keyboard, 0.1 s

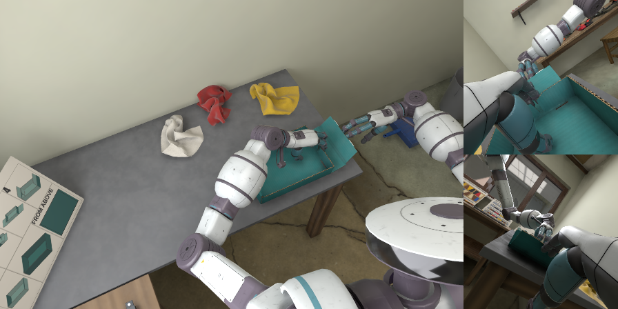R 443 1245 824, -65 73 -21, -69 -69 -22, 119, tips 21 -14 152, 30 129 154, 6 130 155. L 253 1231 750, 28 95 12, -89 31 -34, 70, tips 22 -19 153, 30 -109 155, 6 -109 154. Base. Camera 2007, -3 85 52, 100 4 0

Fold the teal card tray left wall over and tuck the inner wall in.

R> a1 f2 q1 L> z12
